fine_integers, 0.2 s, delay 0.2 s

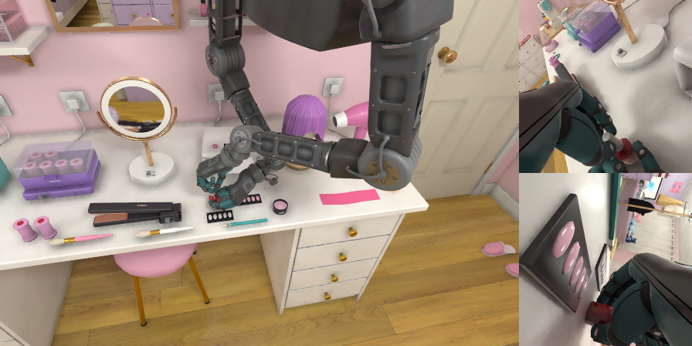R 194 -68 23, 70 -56 -45, 63 78 1, 25, tips 15 25 124, 23 65 125, 6 66 125, -10 43 56. L 200 -70 72, 0 1 -100, -87 50 0, 2, tips 15 -38 124, 24 -59 126, 6 -51 124, -10 -42 59. Base. Camera 438 561 730, -40 -63 -66, -86 51 4
19411,-6812,2327,6922,19380,-4184,2490,1495,2548,12434,2300,6452,12530,628,6625,12524,-987,4345,5563,19975,-7036,7191,-15686,27161,52,176,1521,-3811,12390,2423,-5910,12591,610,-5063,12367,-1017,-4159,5855,0,0,0

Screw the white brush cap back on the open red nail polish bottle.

19470,-6789,2319,6922,19375,-4190,942,1562,3688,12192,2237,5934,12393,617,6003,12296,-986,4354,5566,20197,-7036,7270,-4168,31174,39,0,1709,-5306,11862,2122,-4608,12089,561,-4794,12196,-1018,-4244,5587,-20,8,0
